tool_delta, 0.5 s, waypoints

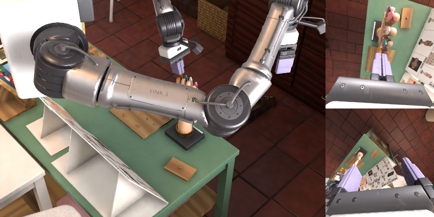R 290 790 1013, 0 100 0, 14 0 -99, 94. L 37 1061 1292, 17 97 -19, -72 -1 -70, 1. Camera 1350, -1 69 72, 100 2 0

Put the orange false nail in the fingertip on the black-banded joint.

R500500500500500500500 L500503500500500500499
